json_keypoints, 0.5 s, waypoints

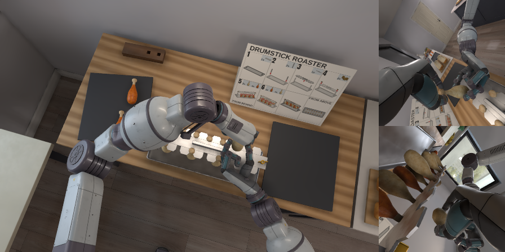R 669 -92 248, 95 18 25, -19 98 0, 25, tips 21 25 153, 23 85 155, 9 56 78. L 694 -89 329, 32 -20 -93, 29 95 -11, 8, tips 22 -38 153, 24 -77 154, 8 -54 91. Base. Camera 418 12 1216, 27 8 -96, 28 -96 0
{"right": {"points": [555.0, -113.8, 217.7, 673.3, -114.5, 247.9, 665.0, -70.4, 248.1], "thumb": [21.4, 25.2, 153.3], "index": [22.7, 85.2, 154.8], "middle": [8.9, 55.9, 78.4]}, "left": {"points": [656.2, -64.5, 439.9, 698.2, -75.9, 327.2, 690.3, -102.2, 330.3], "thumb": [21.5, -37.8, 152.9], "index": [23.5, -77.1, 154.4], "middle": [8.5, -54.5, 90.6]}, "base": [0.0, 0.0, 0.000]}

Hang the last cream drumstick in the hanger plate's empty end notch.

{"right": {"points": [506.1, -130.2, 204.2, 625.5, -136.9, 234.4, 614.9, -80.9, 234.7], "thumb": [21.6, 17.1, 153.3], "index": [21.7, 97.0, 155.0], "middle": [8.9, 53.9, 86.5]}, "left": {"points": [656.1, -64.4, 440.1, 697.1, -79.5, 327.9, 691.4, -98.5, 330.1], "thumb": [22.5, -49.8, 149.9], "index": [25.4, -65.8, 151.3], "middle": [8.5, -54.3, 83.0]}}
